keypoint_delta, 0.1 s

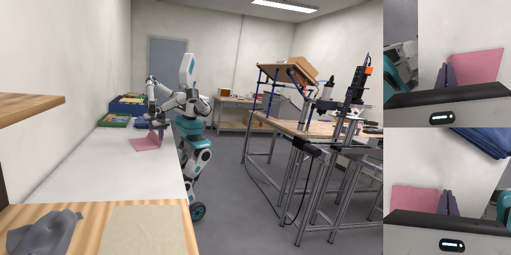R -319 553 1664, -7 94 32, 86 -10 49, 3. L -195 559 1455, 2 98 17, -85 11 -51, 3. Base. Camera 1455, 3 29 96, 100 -9 0

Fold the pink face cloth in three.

R480497486518496517510493512 L477496487522497511514495506 B500500500
